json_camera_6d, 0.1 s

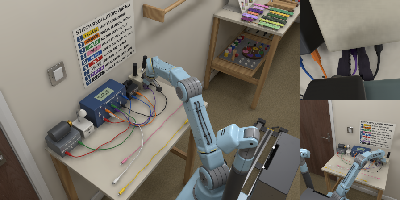R -25 -77 1658, -24 58 78, 59 -55 59, 11. Base. Camera 1939, -1 -74 -67
{"arm": {"position": [-0.025, -0.077, 1.658], "rotation": [-0.769, -0.604, 0.210, 0.592, -0.547, 0.592], "gripper": 0.011}, "base": [0.000, 0.000, 0.000]}

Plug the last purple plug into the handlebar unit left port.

{"arm": {"position": [-0.025, -0.076, 1.657], "rotation": [-0.769, -0.604, 0.210, 0.592, -0.547, 0.592], "gripper": 0.026}, "base": [0.000, 0.000, 0.000]}
